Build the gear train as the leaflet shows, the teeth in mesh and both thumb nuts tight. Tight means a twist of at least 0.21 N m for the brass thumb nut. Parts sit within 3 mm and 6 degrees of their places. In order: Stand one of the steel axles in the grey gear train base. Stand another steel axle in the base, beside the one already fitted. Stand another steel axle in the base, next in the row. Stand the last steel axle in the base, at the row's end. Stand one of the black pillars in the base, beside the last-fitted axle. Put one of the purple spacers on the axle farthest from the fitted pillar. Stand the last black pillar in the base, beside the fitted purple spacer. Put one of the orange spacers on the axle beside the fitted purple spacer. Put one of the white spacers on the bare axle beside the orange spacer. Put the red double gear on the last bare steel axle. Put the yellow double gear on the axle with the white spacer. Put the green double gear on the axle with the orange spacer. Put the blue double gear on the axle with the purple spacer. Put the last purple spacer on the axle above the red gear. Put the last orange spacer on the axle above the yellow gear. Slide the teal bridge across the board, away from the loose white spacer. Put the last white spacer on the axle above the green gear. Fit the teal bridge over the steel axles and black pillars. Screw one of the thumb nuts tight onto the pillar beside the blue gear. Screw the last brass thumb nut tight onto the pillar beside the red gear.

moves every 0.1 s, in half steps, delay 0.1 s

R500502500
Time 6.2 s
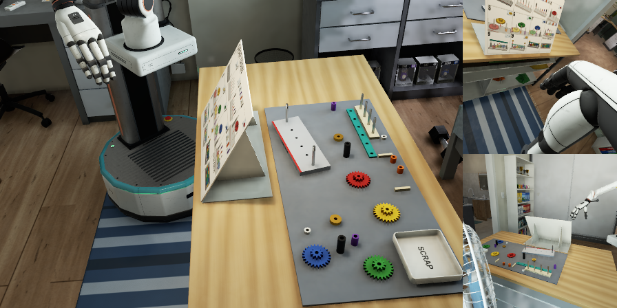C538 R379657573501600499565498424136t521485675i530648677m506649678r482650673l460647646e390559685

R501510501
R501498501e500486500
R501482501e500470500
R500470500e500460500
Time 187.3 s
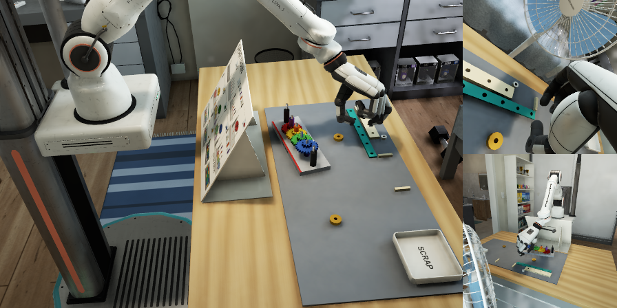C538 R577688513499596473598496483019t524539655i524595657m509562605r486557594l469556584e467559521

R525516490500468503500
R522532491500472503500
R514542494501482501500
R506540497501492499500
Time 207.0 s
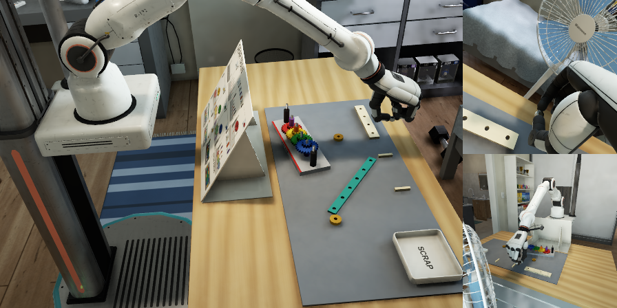C538 R601689520506600506600494499002t524548654i526581656m509562597r486558586l470557578e477573511

R503498497497524500500
R503498497497526500500
R500498497499530501500
R497494497499534499500
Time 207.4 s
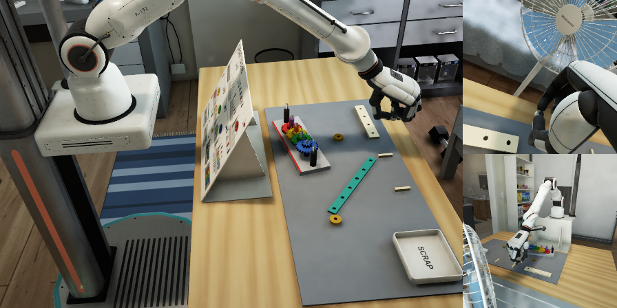C538 R601688519507600504598494480002t524548654i526581656m509562597r486558586l470557578e477572514

R493494496499536499500
R487494496497538500500t501503500i500498500m500500499r500501499
R483496495497540500500
R477496495497540500500
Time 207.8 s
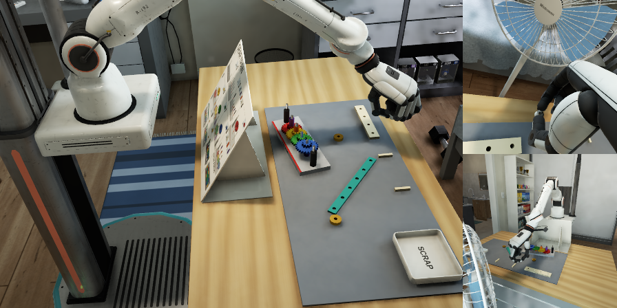C538 R600687519508600503589494455002t524549654i526581657m509562597r486558586l470557578e476571518

R470498494496538502500
R464500494497538503500
R460500496499538501500
R455498496499538501500
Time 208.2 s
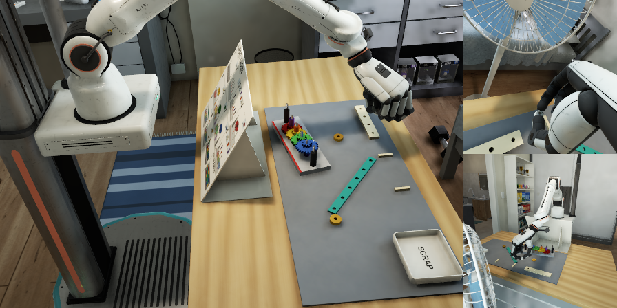C538 R595686518508600500572494431001t524549655i526581657m509562596r486558585l470557578e475570522

R447496495499540501500
R442494493497540503500
R437496494497538503500
R439496495499538501500
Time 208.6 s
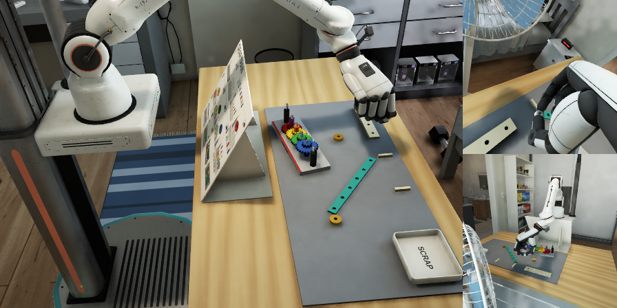C538 R584685517508600498549494413001t524549655i526581657m509562596r486558585l470557578e473567526

R437498494499540501500
R435498494499540504500
R436496493499538504500
R437498491500538503500
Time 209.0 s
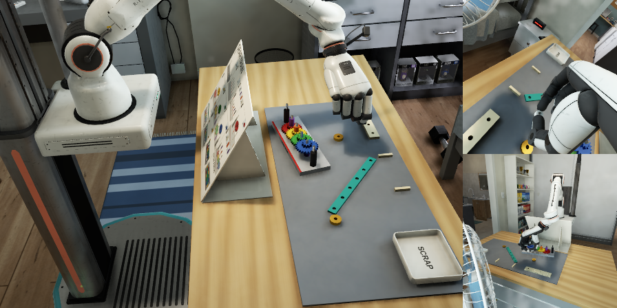C538 R570683516507600495519494402001t524549655i526581657m509562596r486558585l470557578e470564529

R436498493500540503500
R435494494500540503500
R435492494500540503500
R435494494500540503500
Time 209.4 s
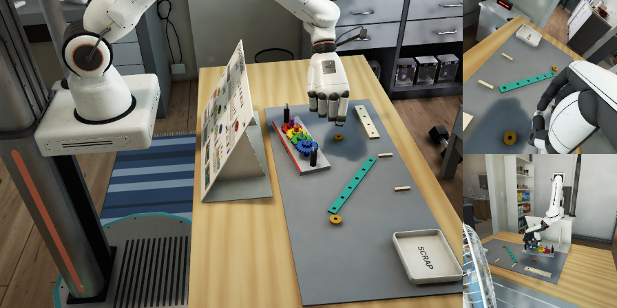C538 R558682514506600494494494400001t524549655i526581657m509562596r486558585l470557578e468562529

R435498494499538504500
R435498494500538503500
R436502493500538503500
R440506494500536503500
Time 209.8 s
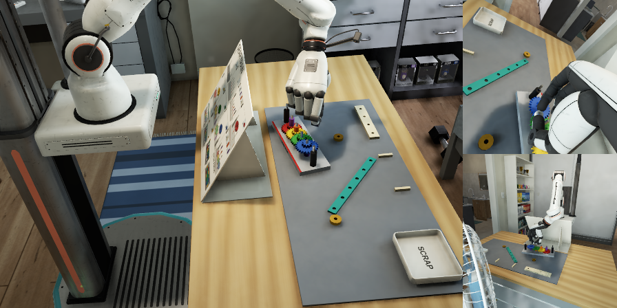C538 R544681513504600493466495406001t524549655i526581657m509562596r486558585l470557578e466559529

R455520496500528503500
R476534497500516503500
R489532498
hold
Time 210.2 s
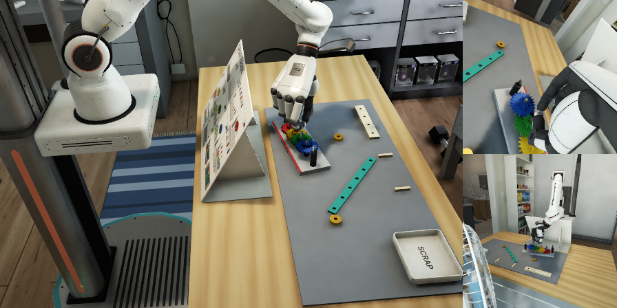C538 R535685512502600492448494415001t524549655i526581657m509562596r486558585l470557578e467559528

R497502497
hold
hold
R499502499
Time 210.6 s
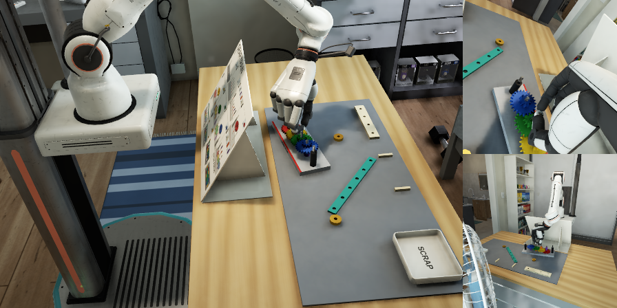C538 R535687512501600492448494415001t524549655i526581657m509562596r486558585l470557578e467560528

R499506499
R499508499501500501500
R497510500
R496510499500500500500
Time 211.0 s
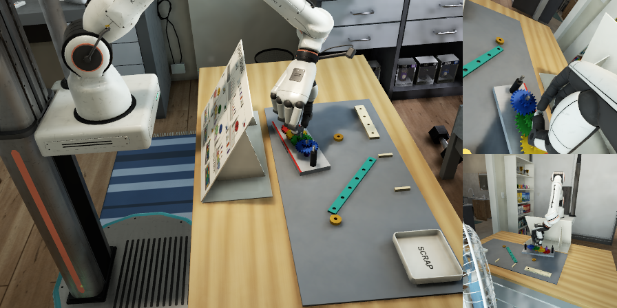C538 R535688512500600493448494415001t524549655i526581657m509562596r486558585l470557578e468561528

R497510497
R499508499
R499508499
R499508499
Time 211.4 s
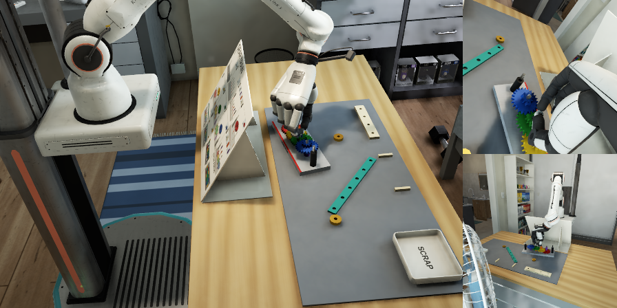C538 R534689512500600492448494415001t524549655i526581657m509562596r486558585l470557578e469562528

R499510499
R499510499
R497510500
R499510499
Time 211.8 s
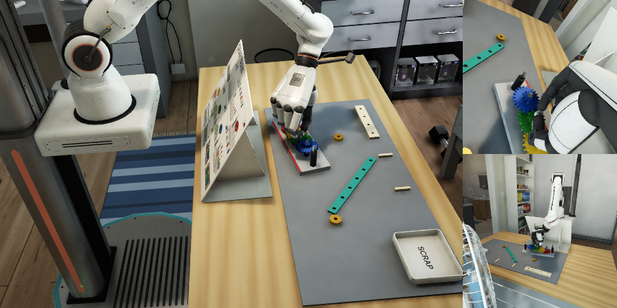C538 R534691512500600492448494415001t524549655i526581657m509562596r486558585l470557578e469563528

R499510499t501502499
R499508499t500501499i500499499
R499506499t499500500i500501500
R499506499t500499500
